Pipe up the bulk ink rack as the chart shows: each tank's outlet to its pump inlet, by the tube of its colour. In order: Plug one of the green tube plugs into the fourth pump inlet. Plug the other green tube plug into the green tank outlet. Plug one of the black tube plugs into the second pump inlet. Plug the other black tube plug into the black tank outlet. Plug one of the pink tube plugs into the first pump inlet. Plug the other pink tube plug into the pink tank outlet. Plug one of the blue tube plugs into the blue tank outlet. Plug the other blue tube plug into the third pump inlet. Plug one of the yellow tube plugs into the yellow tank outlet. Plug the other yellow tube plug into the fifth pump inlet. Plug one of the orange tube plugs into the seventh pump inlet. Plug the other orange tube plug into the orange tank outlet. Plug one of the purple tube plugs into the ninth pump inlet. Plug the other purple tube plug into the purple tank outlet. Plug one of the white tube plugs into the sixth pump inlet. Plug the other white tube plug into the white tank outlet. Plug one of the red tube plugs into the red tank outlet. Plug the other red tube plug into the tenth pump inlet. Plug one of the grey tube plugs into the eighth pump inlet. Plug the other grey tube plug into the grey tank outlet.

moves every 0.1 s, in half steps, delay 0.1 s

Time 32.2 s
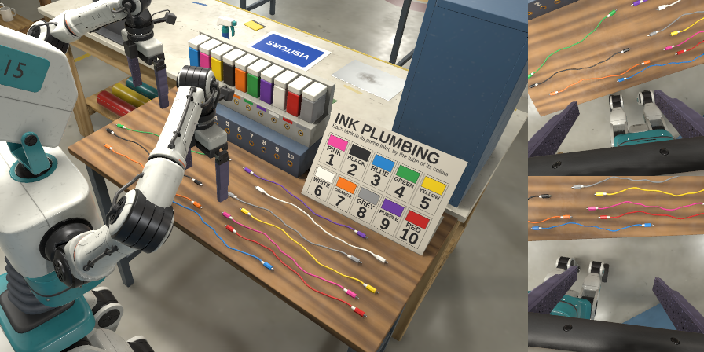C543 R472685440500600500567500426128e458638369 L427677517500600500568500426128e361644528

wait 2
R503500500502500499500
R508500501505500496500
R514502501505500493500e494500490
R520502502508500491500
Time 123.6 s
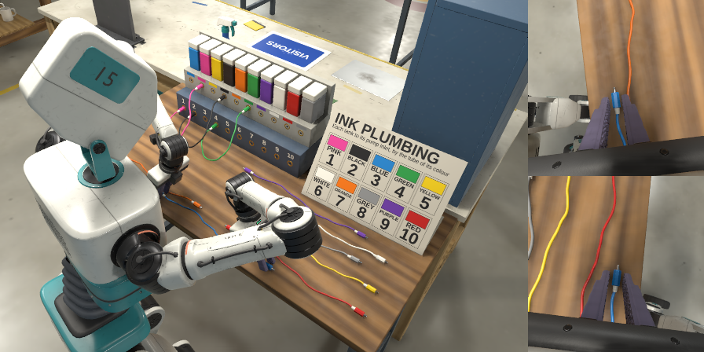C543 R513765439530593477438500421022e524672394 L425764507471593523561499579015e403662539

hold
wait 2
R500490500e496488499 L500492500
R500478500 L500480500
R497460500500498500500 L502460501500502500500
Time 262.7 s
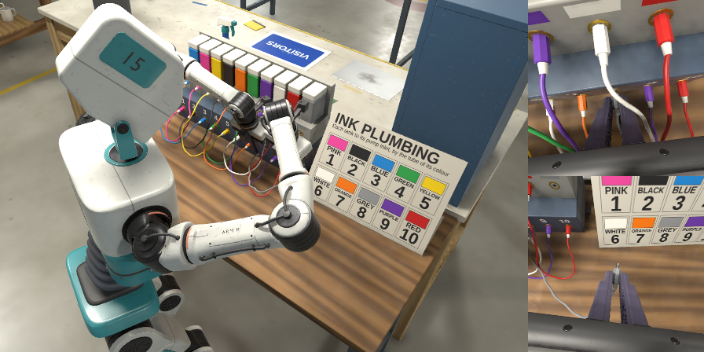C543 R533717486527593526570500428012e523668395 L505754550522593529580500440013e427677568

L514498518
hold
hold
L504498506
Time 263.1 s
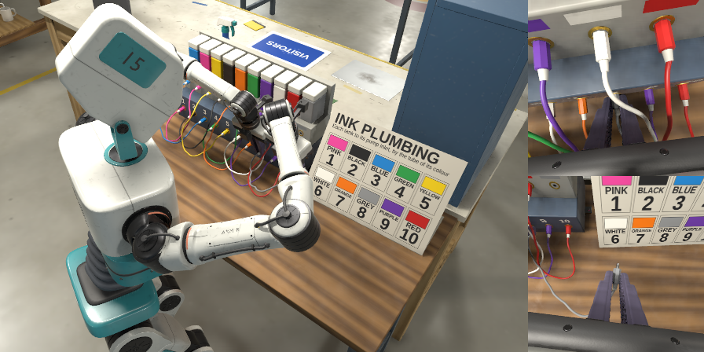C543 R533716486527593526570500428012e523668395 L506754551521593528580500440013e427677568

L500500500504498497514
L500500500502498496509
L500500500501500498500
hold
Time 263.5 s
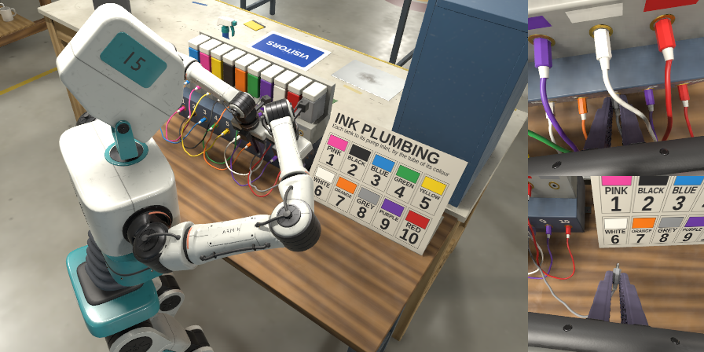C543 R533717486527593526570500428012e523668395 L506754551523593530580499440014e427677568

hold
hold
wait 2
L496490498
L491480496
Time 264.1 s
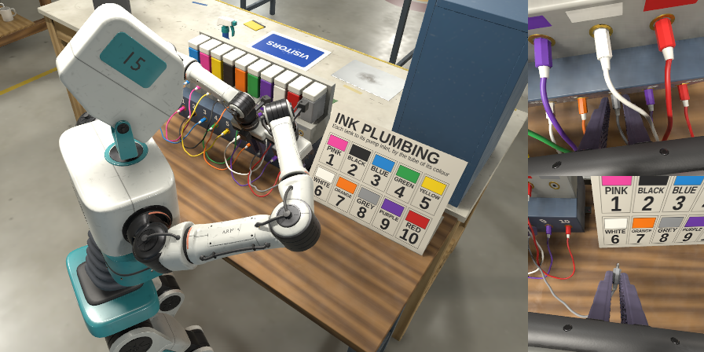C543 R533717486527593526570500428012e523668395 L506754551523593530580500440022e427677568

L486462491
R499500502 L482446487
R497500505 L478432485
R495500511500498500500 L475424483e478458494
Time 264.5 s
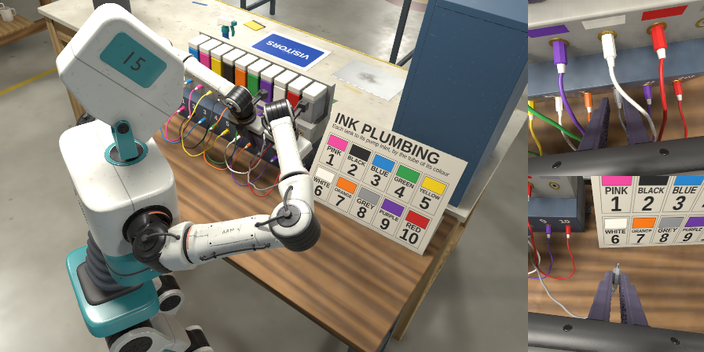C543 R533717486527593526570500428012e523668395 L503746549523593530580499440022e424673569

R492502521502496501500 L471420482
R491504529502496501500 L467422482499500502504
R486508542503494504500 L463424485
R484508557503492504500 L459426489500500500513
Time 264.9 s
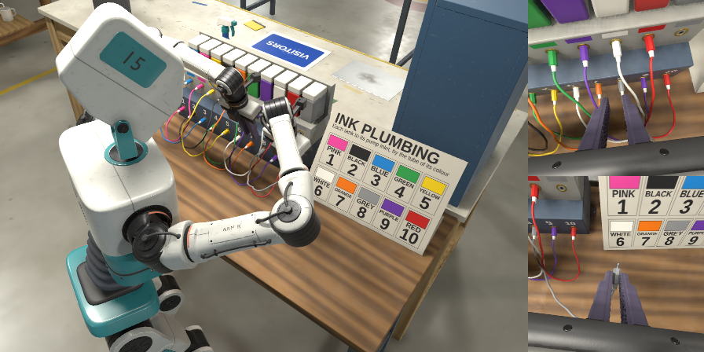C543 R531717490526593527571501430012e523668399 L497729545523593530580499440022e419664568

R484512570504492502500 L449434496
R484514581505492503500e494502564 L441442503499500502529
R485516586505492504500 L436452509e446484507
R490518586505492504500 L432462516502500501522
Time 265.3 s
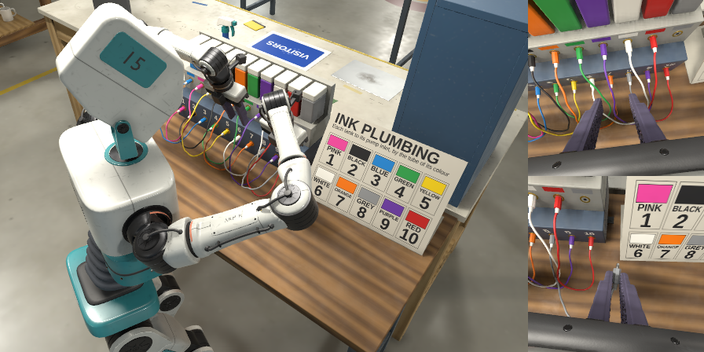C543 R528720505522593531575504434012e523669411 L485714544523593529580499440051e409660568

R497522581505494503500 L427474523
R503522572504496502500 L424482526499498502526
R508520566504496502500 L422488529
R511518561 L421494531499500502522
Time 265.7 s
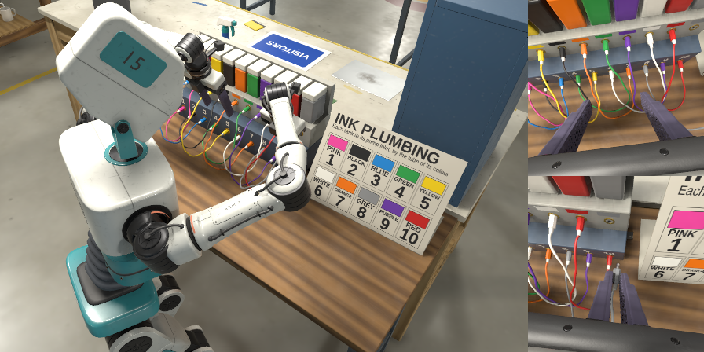C543 R527724523517593533578508438012e520672426 L469707549523593530580499440094e394660572

R515516552503498499500 L427500527
R517514544 L439502522501500503511
R517512535 L454500518
R518508528 L464500514
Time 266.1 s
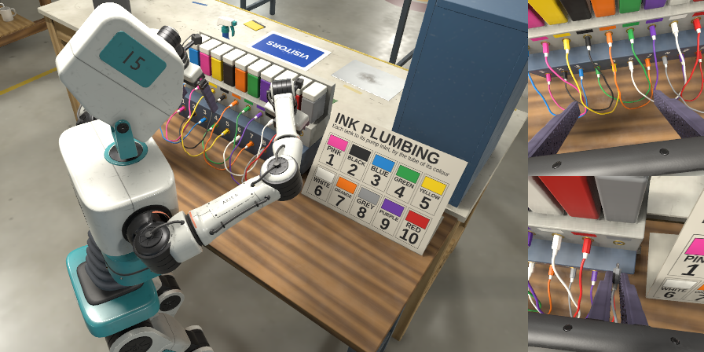C543 R530728535516592535579509440012e517675437 L453706554523593530580499440127e379668575

R515504520 L479502508
R510500511 L492502503
R505500504
R502500501
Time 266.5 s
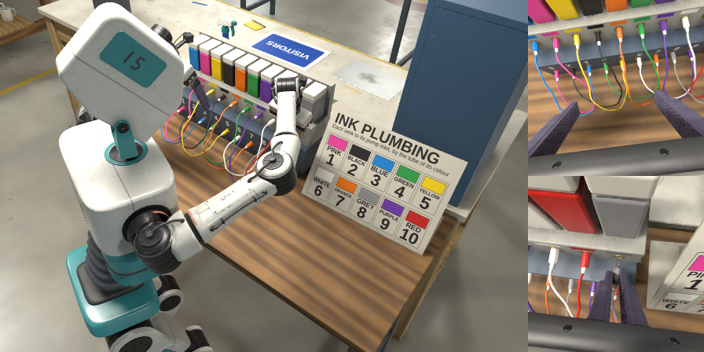C543 R533729540516592535579509440012e514677442 L448707556523593530580500440127e375671576

hold
hold
R501498503
R502498505
R502498510
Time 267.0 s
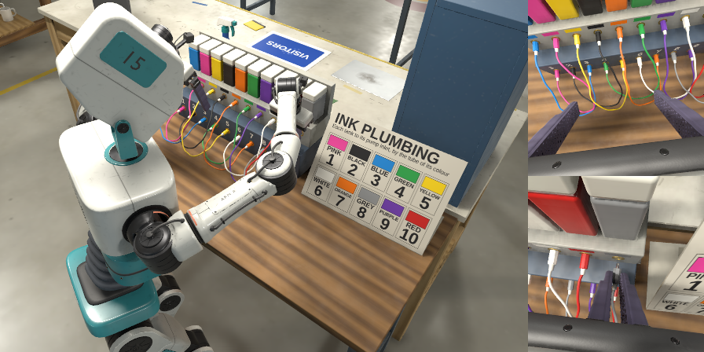C543 R533729540516592535579509439012e514677442 L448707556522593530580500440127e375671576

R504500511
R506500510
R507498508
R505498509
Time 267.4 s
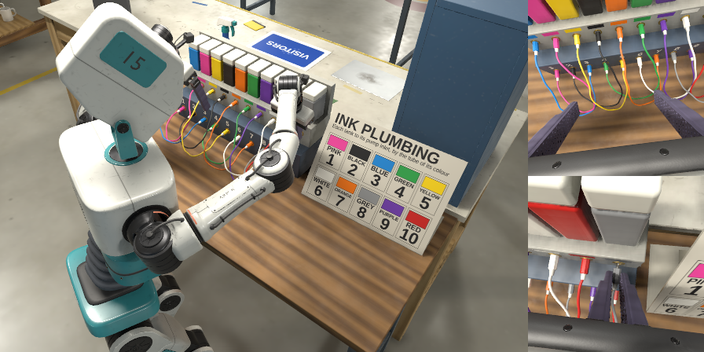C543 R534729542516592535579509439013e513678445 L448707556522593530580500440127e375671576

R507498512
R509498513
R509498513
R510498516 L501500503
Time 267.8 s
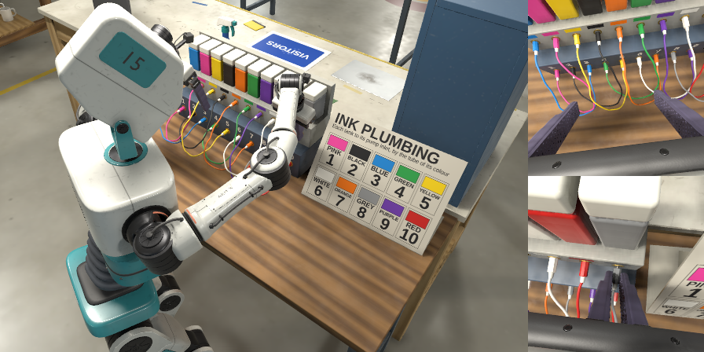C543 R535729543515593534579509439012e511678447 L448706556522593530580500440127e375671576

R512498517
R510498516
R510498516
R510500516505500498500
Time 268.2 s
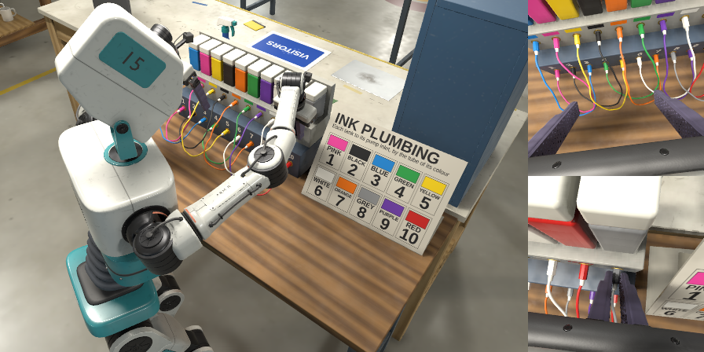C543 R535729544515593533579509439012e509678449 L448706556522593530580500440127e375671576

hold
hold
hold
R505498507
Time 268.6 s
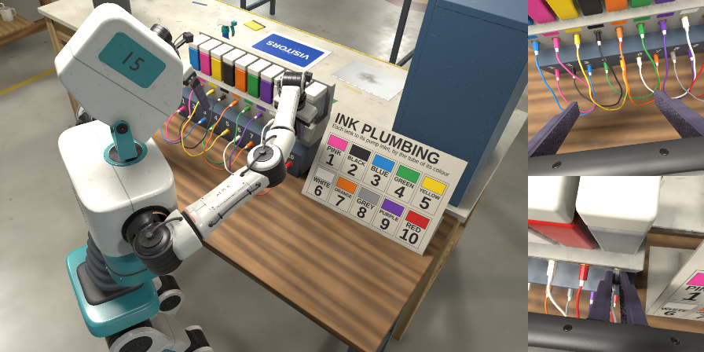C543 R536729544515593533579509439012e509678450 L448706556522593530580500440127e375671576

R499498502505500498515
R498498499504500497513
R497498501503500499500
hold
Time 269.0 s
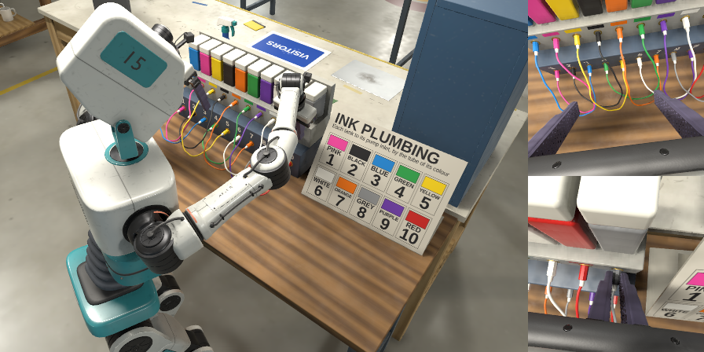C543 R536729544516592535579509440014e511678448 L448706557522593530580500440127e375671576

hold
hold
hold
hold
R499494497
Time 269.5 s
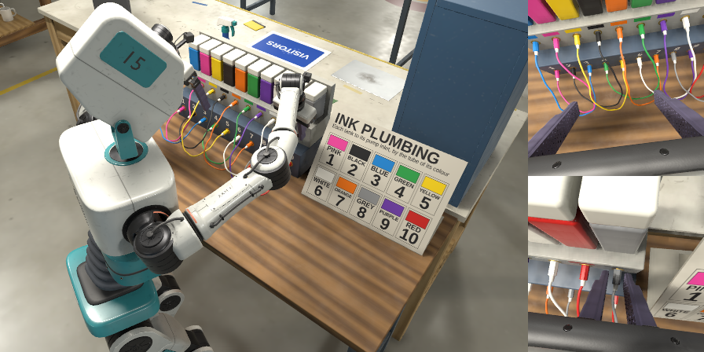C543 R535728544516592535579510440025e511678447 L448706556522593530580500440127e375671576

R497484492500500500504
R493466486
R488452479500500500508
R482444469498500499500
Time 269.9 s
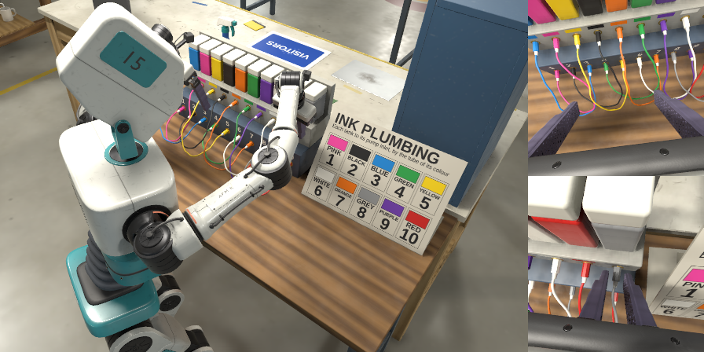C543 R535725542516592536579510440025e512676445 L448706556522593530580500440127e375671576

R477442460498500499517
R470448452498500499500
R461460446497500496522
R454472443495500496500
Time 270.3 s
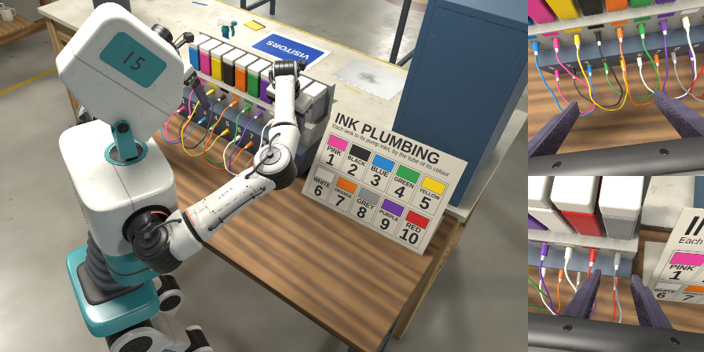C543 R529712534517592535579509439050e514669437 L448706556522593530580500440127e375671576

R451480439495500497525
R452486437495500497500
R455494441495498497520e505478453
R459498447496498498500 Le495496497
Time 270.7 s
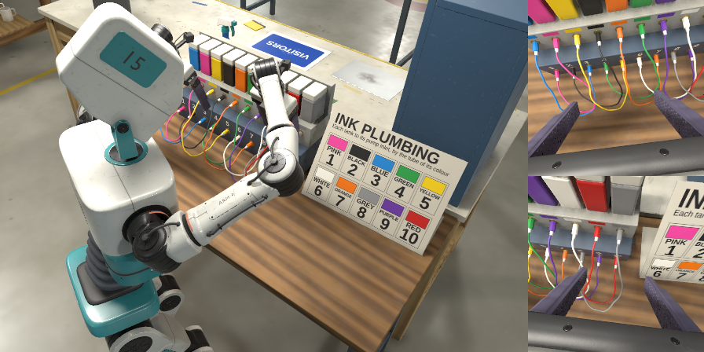C543 R519707520520592533579504439096e516663426 L448706556522593530580500440127e375671576

R462500455496500498511
R469500463496500498500
R478500472496500498504
R486500482
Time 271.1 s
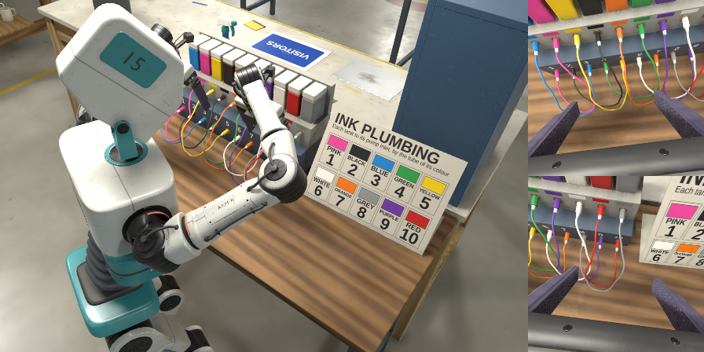C543 R511707510523592531580501440124e517660419 L448706556522593530580500440127e375670575

R492502489
hold
hold
hold
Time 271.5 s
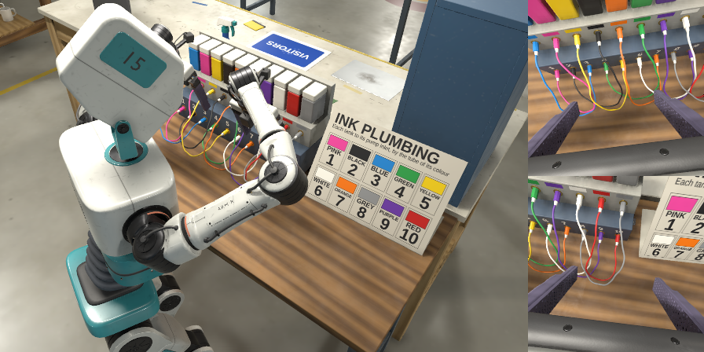C543 R509707507523593530580500439128e517659417 L448706556522593530580500440127e375670575

hold
R500500500
hold
hold
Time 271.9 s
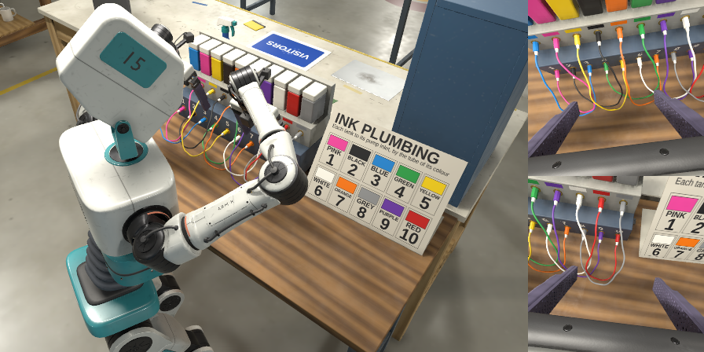C543 R509707507523593530580500439128e517659417 L448706556522593530580500440127e375670575

hold
hold
hold
hold
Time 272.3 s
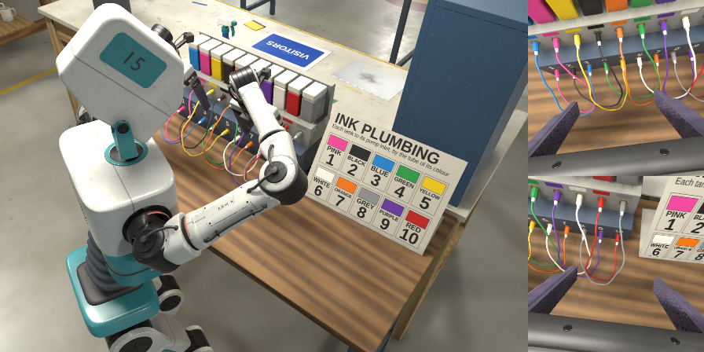C543 R509707507523593530580500439128e517659417 L448706556522593530580500440127e375670575

done
